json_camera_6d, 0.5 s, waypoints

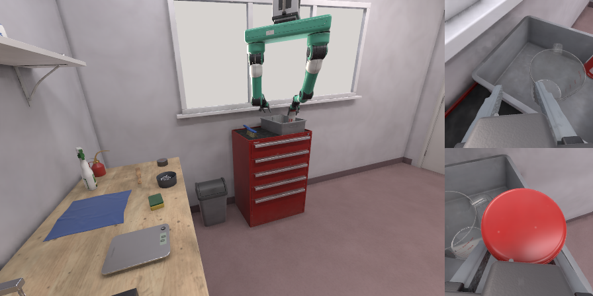R 702 -339 1866, 13 42 90, 99 -2 -14, 65. L 464 -373 1900, 47 40 79, 82 12 -56, 50. Base. Camera 511, -6 -94 -33
{"right": {"position": [0.702, -0.339, 1.866], "rotation": [0.044, -0.907, 0.420, 0.990, -0.016, -0.140], "gripper": 0.065}, "left": {"position": [0.464, -0.373, 1.900], "rotation": [0.313, -0.911, 0.270, 0.823, 0.118, -0.555], "gripper": 0.050}, "base": [0.000, 0.000, 0.000]}

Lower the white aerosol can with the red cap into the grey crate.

{"right": {"position": [0.702, -0.268, 1.870], "rotation": [0.055, -0.876, 0.478, 0.990, -0.015, -0.140], "gripper": 0.051}, "left": {"position": [0.439, -0.377, 1.891], "rotation": [0.298, -0.925, 0.237, 0.832, 0.131, -0.539], "gripper": 0.050}, "base": [0.000, 0.000, 0.000]}
